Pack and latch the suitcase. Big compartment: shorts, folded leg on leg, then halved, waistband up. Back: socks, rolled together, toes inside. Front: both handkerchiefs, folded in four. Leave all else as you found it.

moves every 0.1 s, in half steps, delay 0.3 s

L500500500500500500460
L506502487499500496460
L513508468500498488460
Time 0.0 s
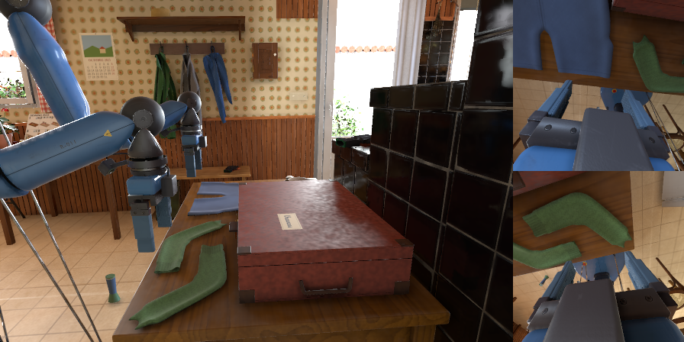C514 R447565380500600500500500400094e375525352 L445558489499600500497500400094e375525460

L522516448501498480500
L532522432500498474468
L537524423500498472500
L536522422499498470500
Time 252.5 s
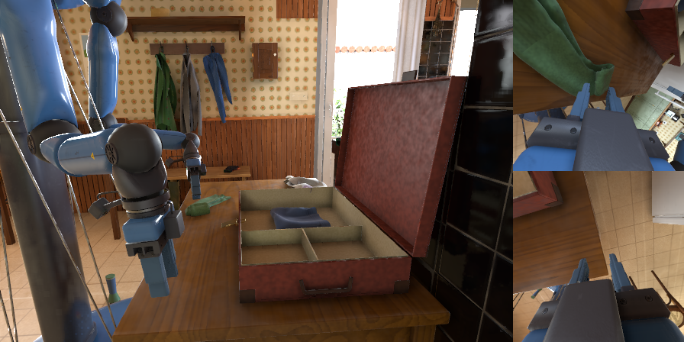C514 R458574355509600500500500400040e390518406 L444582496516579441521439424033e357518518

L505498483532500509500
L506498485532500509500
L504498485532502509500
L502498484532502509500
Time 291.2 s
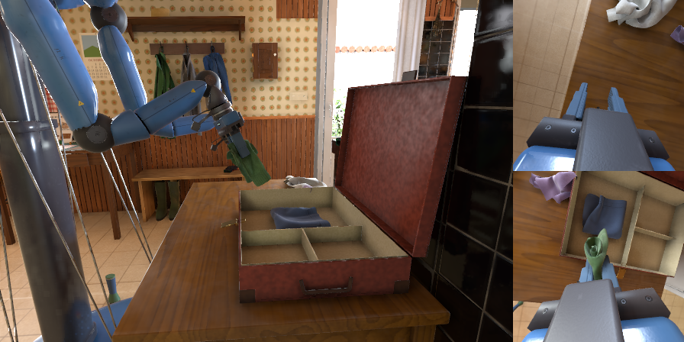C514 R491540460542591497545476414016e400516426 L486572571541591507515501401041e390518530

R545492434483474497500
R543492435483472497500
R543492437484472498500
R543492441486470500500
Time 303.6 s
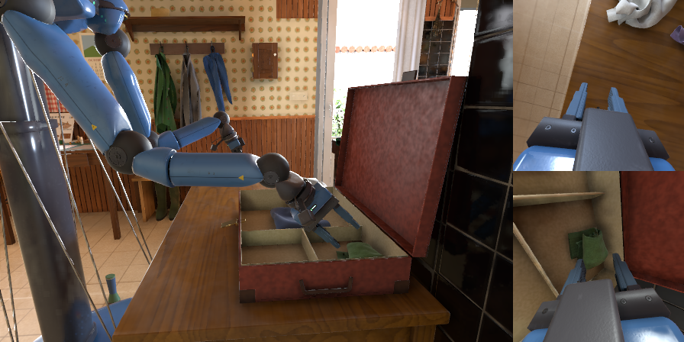C514 R550575400573568504568427504052e427526408 L486572571541591507515501401041e392537531

hold
R487484496506506499488 L507488493
R474468490514514496500 L518472487
R463456483519522495500 L528460482500502498500
R457448480523526494500 L531454477
R454442479523526492500 L535450476500502498500
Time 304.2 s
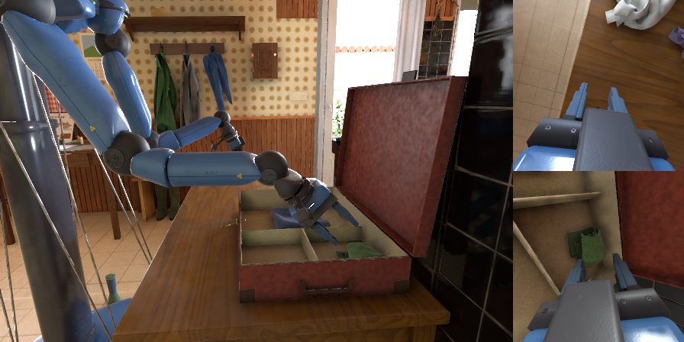C514 R548573399573568504568426500052e426526408 L487570570541591507515501401041e393537531

R454442479523528492500 L535450476499502496500
R456442478525528494500 L533448479
R456444478525528494500 L535450478
R458450474525528492500 L535454476500500498500
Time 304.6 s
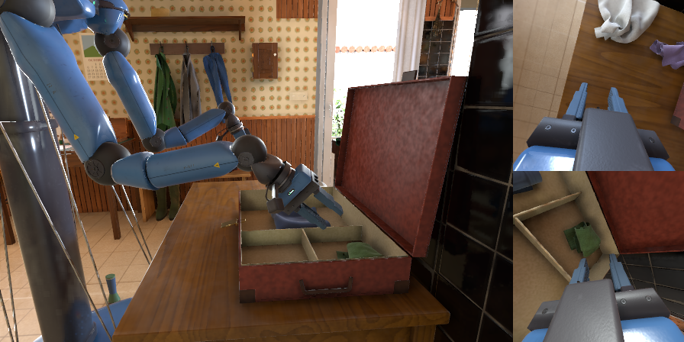C514 R539561395577564500562426474040e415532408 L494560565543590507514501401041e399535532

R461456470525528492500 L533460475
R464460465523526492500 L531462477502502498500
R468462462523526492500 L531464475
R468466462525528494500 L531464475500500498500
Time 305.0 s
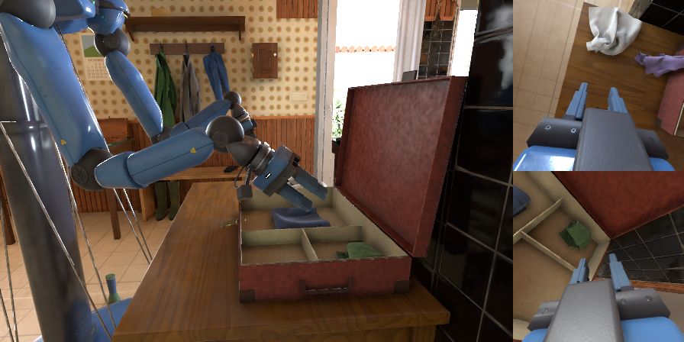C514 R529549389580560495549430448040e407535408 L502550560544589506514500401041e407533533

R468466462525528494500 L533464475
R468466462523528494500 L533464477500502498500
R470466462523528492500 L533464477
R468466462525526492500 L531466477500500498500
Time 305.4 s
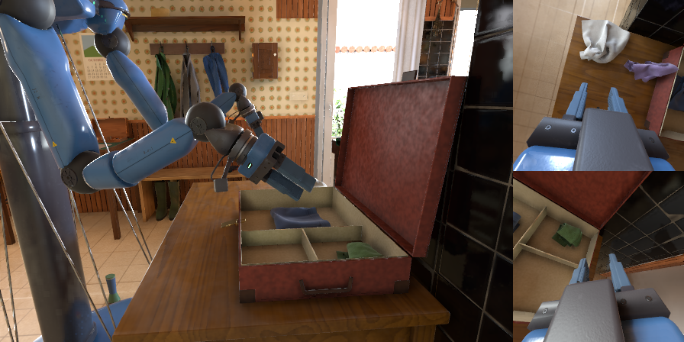C514 R521541381581558490533440427040e402536408 L509542555545589507513501401041e414530533

R466466463525526494500 L531466475
R466466463523528494500 L531466475500500498500
R466466463523528492500 L533466475
R466466463525528492500 L533464477
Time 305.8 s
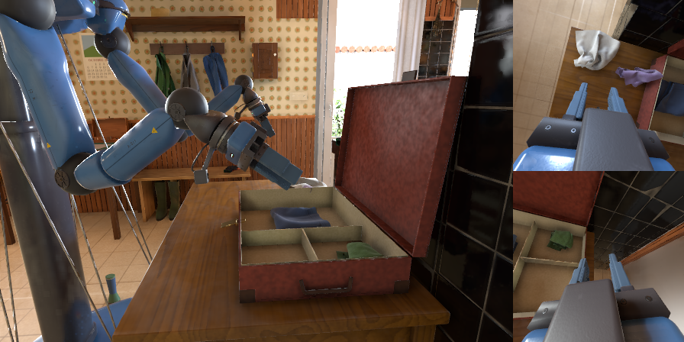C514 R514534372581556484514455412040e399537407 L516534550546588506513501401041e421526532

R468466462525528494500 L533464477500502498500
R468466462523526494500 L533466475
R468466462523526492500 L533466475502500498500
R466466463523528492500 L533464475
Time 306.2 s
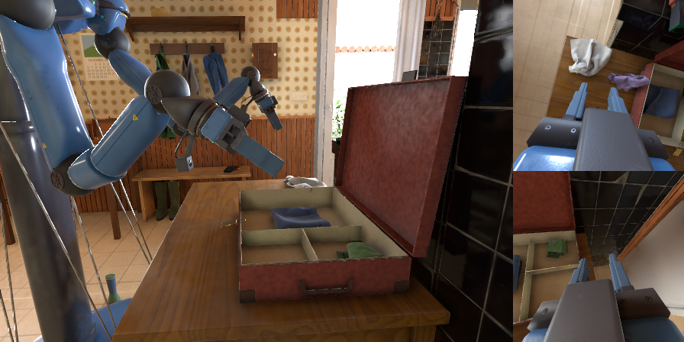C514 R507526364580555477492472404040e398537406 L523526544547588506512500401041e429521531

R468468464523526494500 L529464477500500498500
R475474471519522495500 L524472482
R483482480512516496500 L517482489
R491490491506508499500 L509490495
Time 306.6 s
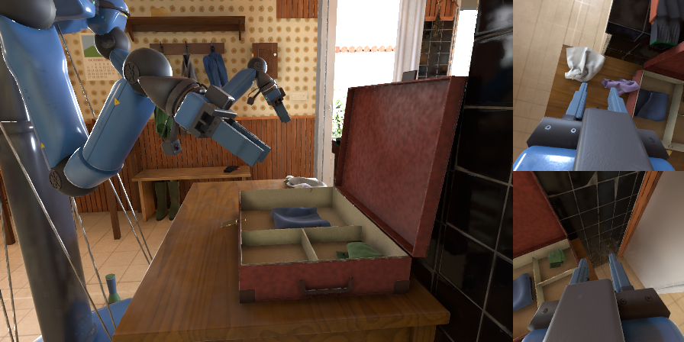C514 R499519355577556471471491405040e399537403 L531519539548587507512501401041e436515528

R496496499502502500500
hold
hold
B500501500
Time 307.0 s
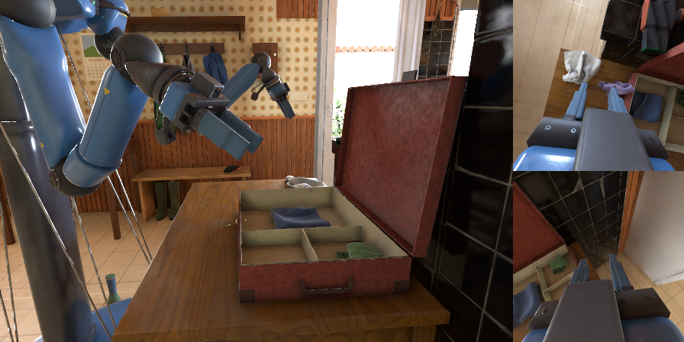C514 R496516352575557468462499408040e401536401 L534516537549587506512501401041e440511527

B501509500
B502523500
B503538500
B504548500
B505551500
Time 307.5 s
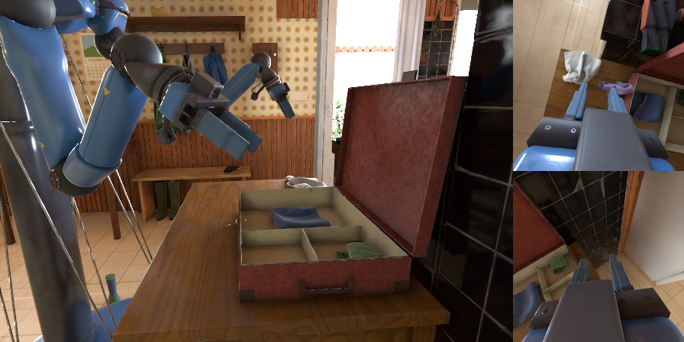C514 R496516352576557469462500408040e401536403 L534515537549587507512501401041e440511529

B505549501
B504540500
B502526499
B501510500
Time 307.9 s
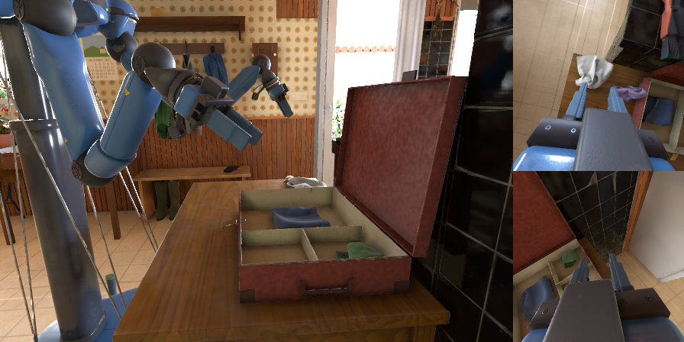C514 R497516373576557468462499407040e402536422 L535516558549587506512500401041e441511548

hold
hold
hold
hold
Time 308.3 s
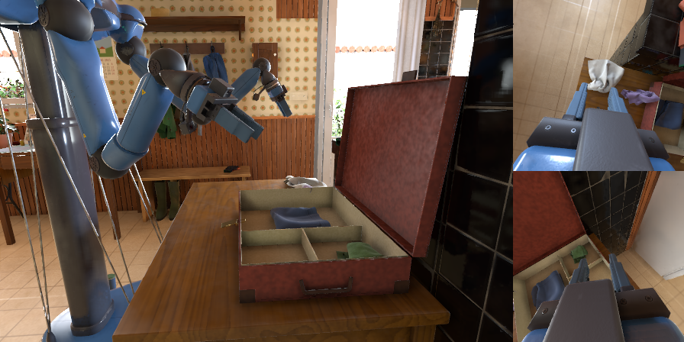C514 R498516386576557468462499408040e402536435 L535516571549587506512500401041e441511561

hold
hold
hold
hold
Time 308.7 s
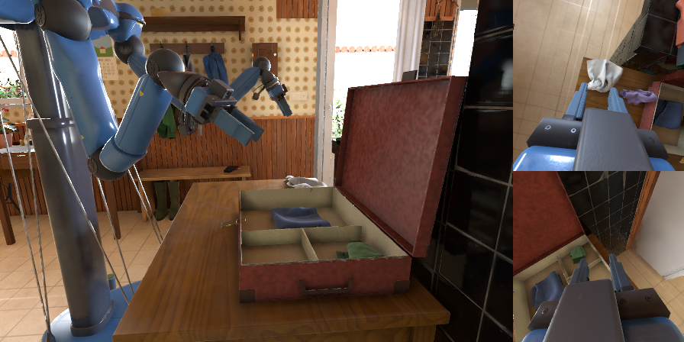C514 R498516384576557469462499407040e402536434 L535515569549587506512501401041e441511560

hold
hold
R500504502e500506500 L500506502e500506500
R500516502e500518500 L500518502e500518500
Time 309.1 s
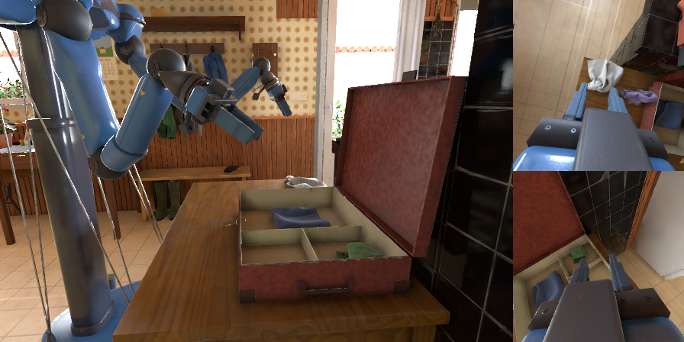C514 R498516385576557469462499407040e402536434 L535515570549587506512501401041e441511560

R500530500e500532500 L500530500e500532500
R500542498e498540500 L500540498e500540500
R500550498e494544503 L500550498e496546501
R500552500e493544505 L500552500e496546501
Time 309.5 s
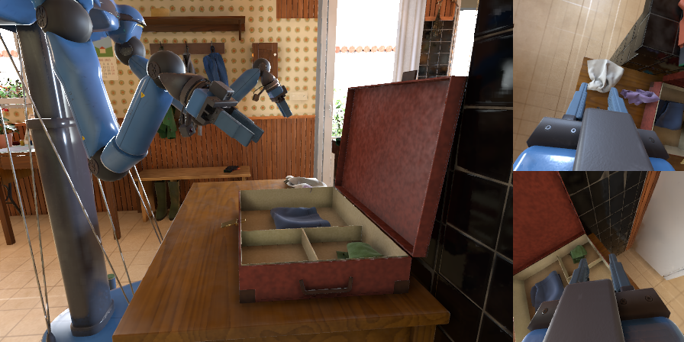C514 R498518385576557468462499407040e402538434 L535517570549587506512500401041e441513560

R498544502e496542503 L498544502e498544500
R498538502e500540500 L498538502e500540500
R500538500e500540500 L498540500e500540500
R500538498e502540500 L500538500e500540500
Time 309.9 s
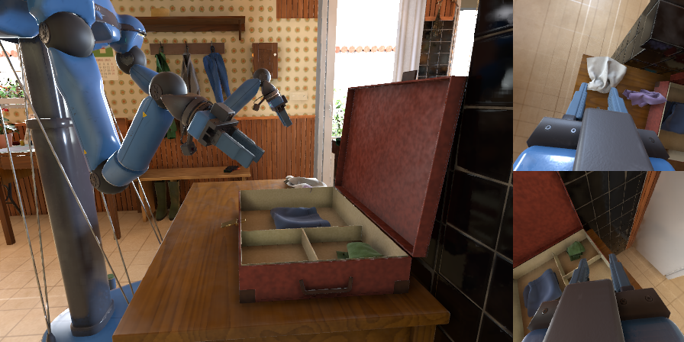C514 R498529385576557469462499407040e401547435 L535528569549587506512501401041e441523560

R500538500e502540500 L500536500e502540500
R500538500e502540500 L500538500e502540500
R500542500e500540500 L500542500e500542500
R498540500e500540500 L500540500e500540500
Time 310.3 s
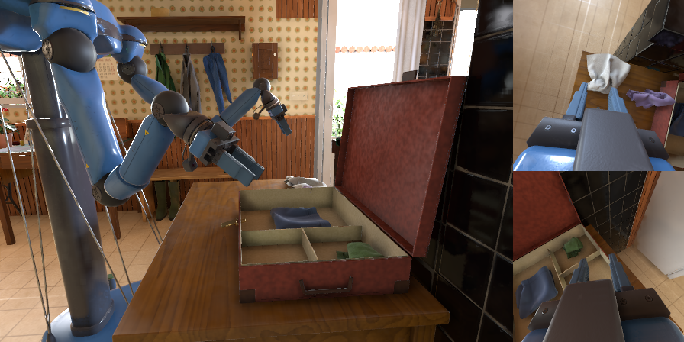C514 R498537385576557468462499407040e401556435 L535537570549587506512501401041e441532560

R498538500e500540500 L500538500e500540500
R500540500e500540500 L500540500e500540500
R500538500e500540500 L498538500e500540500
R500534500e504538497 L498534500e502538500
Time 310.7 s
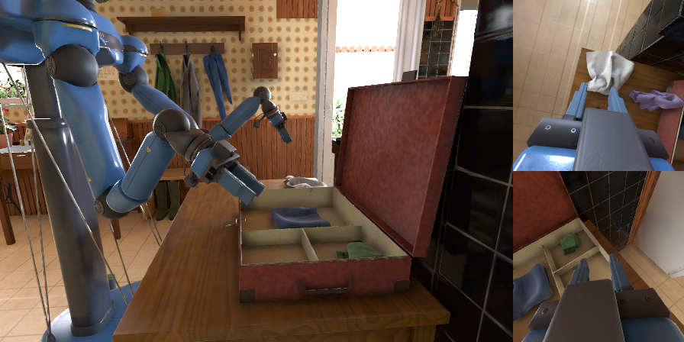C514 R498546385576557469462499407040e401565435 L535546570549587506512501401041e441541560

R500524500e509536495 L500524500e506532501
L500510500
R500502500
hold
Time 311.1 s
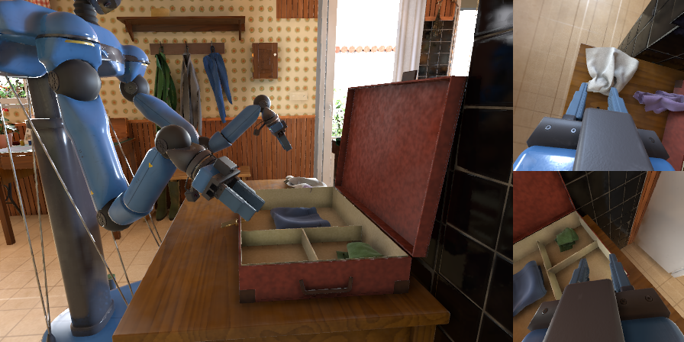C514 R498555385576557468462499407040e401574435 L535554570549587506512501401041e441550560

hold
hold
L513514504500500500491
L526526510500500498500
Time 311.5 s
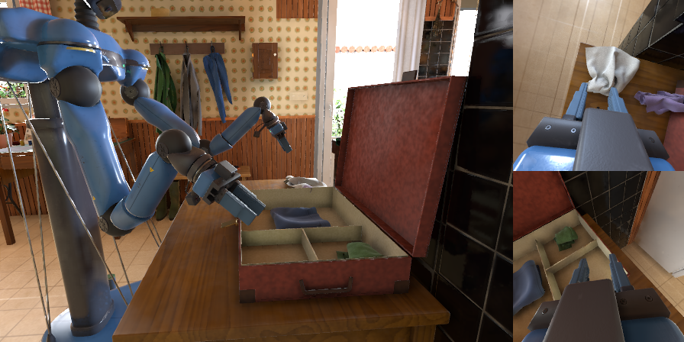C514 R498556385576557468462499407040e402576434 L535555570549587506512501401041e442552560

L537534517500498498500
L543540520502498498500
L548544521501498496500
L548546521
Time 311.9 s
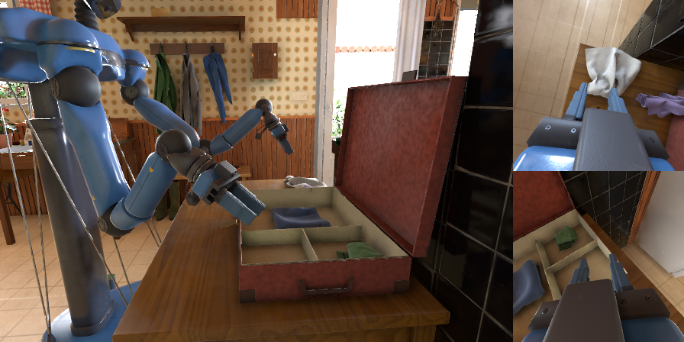C514 R498556385576557469462499407040e402576434 L538558571549587506512500401041e442551561

L547544519499498496500
L547542519501498496500
L548542521501498496500
L546542521501498496500
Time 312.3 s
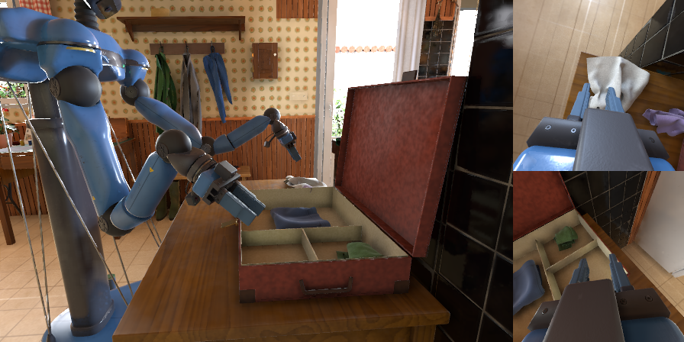C514 R498556385576557469462499407040e402576434 L548568575550586507513501401032e445548563

L537534517
L526522510
L513510506500500498500
hold
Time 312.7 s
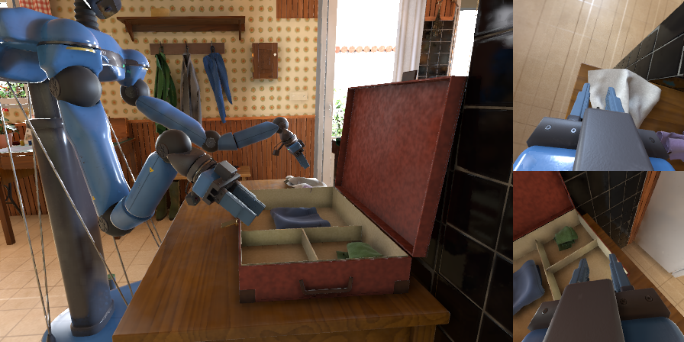C514 R498556385576557468462499407040e402576434 L559578580552585509515501401032e450541564

hold
hold
L504510499
L510520500500498500500
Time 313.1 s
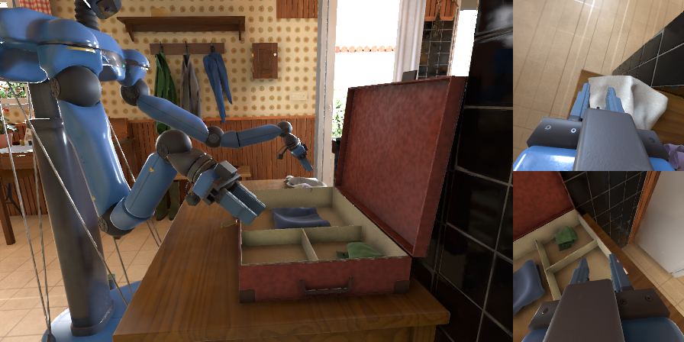C514 R498556385576557468462499407040e402576434 L562581581553584509515501401032e452538565

L514526500
L516532500500496500500
L518536501
L516534502500498498500
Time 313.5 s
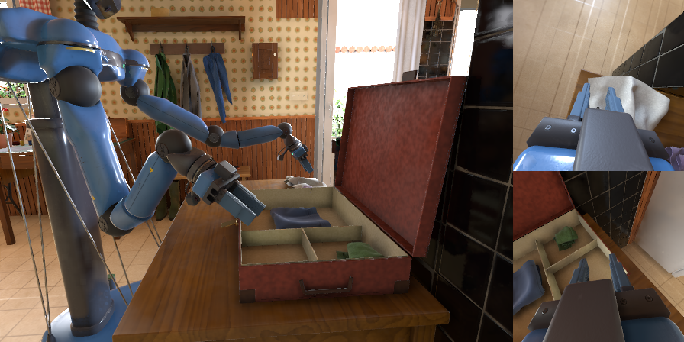C514 R498556385576557468462499407040e402576434 L563583582553584509516501401032e453536565

L512524500500498498500
L506514499500498500500e529430502
L502504500e520448501
hold
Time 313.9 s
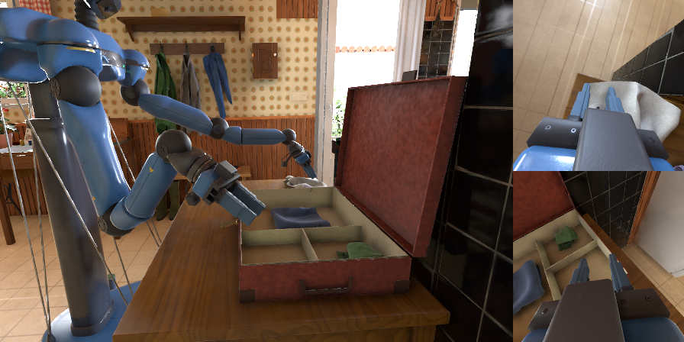C514 R498556385576557468462499407040e402576434 L567591582553584510518501402032e458527565

hold
hold
hold
hold
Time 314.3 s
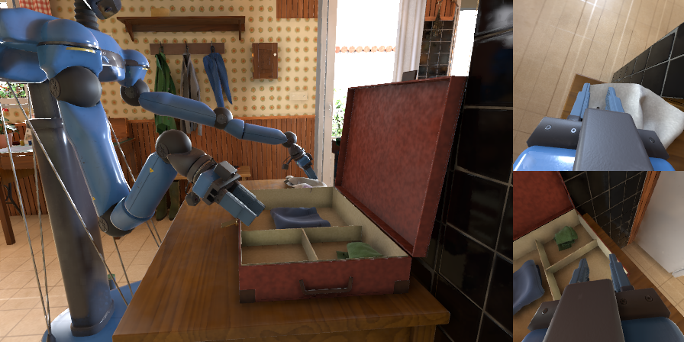C514 R498556385576557469462499407040e402576434 L568593582553584511518501402032e462518566

hold
L498502500
hold
L498502500
L498504500
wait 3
L498504500500500500490
L498502500500500500490
L498502498500500500490
hold
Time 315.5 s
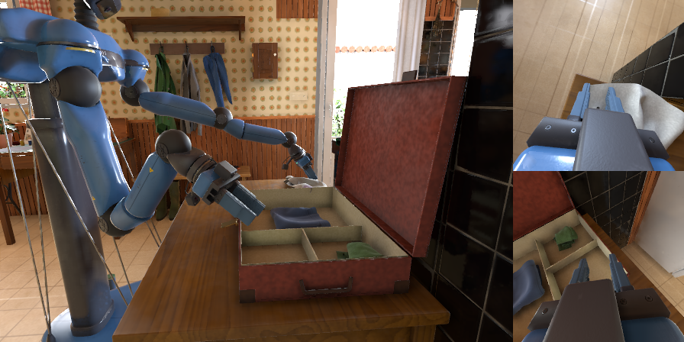C514 R498556385576557469462499407040e402576434 L568593582553584511518501402032e462518566

L498502500500500502490
L498502500498500502490
L500502500498500500494
L500504500500500500494
